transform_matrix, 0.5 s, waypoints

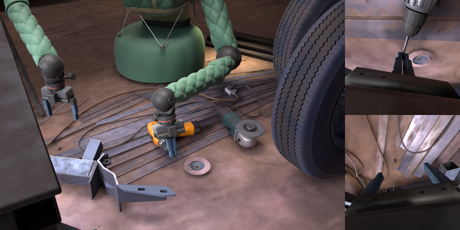R 882 -87 168, 0 0 -100, 0 100 0, 110. L 868 361 61, 26 22 -94, -65 76 0, 5. Camera 1886 719 909, -80 -28 -53, -31 95 -3
right matrix: -1.000 -0.001 -0.002 0.882 -0.001 1.000 0.000 -0.087 0.002 0.000 -1.000 0.168; gripper: 0.110
left matrix: -0.718 -0.646 0.259 0.868 -0.606 0.763 0.223 0.361 -0.342 0.003 -0.940 0.061; gripper: 0.005

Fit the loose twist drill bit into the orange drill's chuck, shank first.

right matrix: -1.000 0.000 -0.001 0.882 0.000 1.000 -0.002 -0.088 0.001 -0.002 -1.000 0.168
left matrix: -0.719 -0.645 0.258 0.864 -0.606 0.764 0.223 0.358 -0.341 0.004 -0.940 0.064; gripper: 0.000
